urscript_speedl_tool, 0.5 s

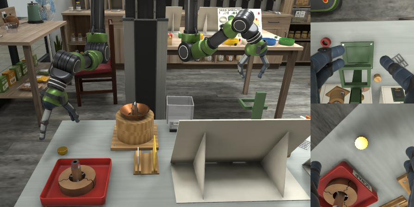R -343 496 840, 0 100 1, 52 0 85, 126, tips 0 -76 146, 12 74 146, -12 75 147. L 427 373 1101, 0 100 0, 100 0 -7, 55, tips 0 37 145, 12 -35 146, -12 -36 146. Base. Camera 1356, 1 43 90, 100 -1 0

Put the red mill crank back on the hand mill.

speedl(in_tool([0.002, -0.003, 0.005, 0.00, 0.00, 0.00]), a=5) # right
rq_move(0) # right
set_thumb([0.000, 0.000, 0.000]) # right
set_index([0.000, 0.000, 0.000]) # right
set_middle([0.000, 0.000, 0.000]) # right
speedl(in_tool([0.000, 0.000, 0.000, 0.00, 0.00, 0.00]), a=5) # left
rq_move(143) # left
set_thumb([0.000, 0.000, 0.000]) # left
set_index([0.000, 0.000, 0.000]) # left
set_middle([0.000, 0.000, 0.000]) # left
set_base([0.000, 0.000, 0.000])
